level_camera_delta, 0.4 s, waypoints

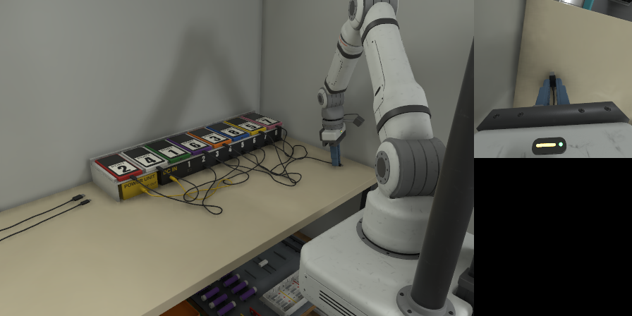R 337 586 1214, 16 98 -9, -49 0 -87, 11. Base. Camera 600, 0 43 90, 100 0 0

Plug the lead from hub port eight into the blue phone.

R459441486500449500489
